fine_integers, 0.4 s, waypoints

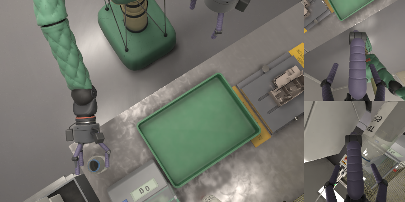R 756 -593 145, 85 -48 -21, 1 43 -90, 102. L 604 -67 365, 0 0 -100, 0 -100 0, 102. Camera 814 -393 1007, -16 10 -98, 54 84 0
75644,-59265,14475,-6462,18445,-11785,10190,60374,-6724,36471,-31395,6,38,10200

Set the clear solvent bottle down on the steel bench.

75592,-59608,7514,-6442,18389,-11820,10200,60377,-6734,36468,-31406,6,18,10200
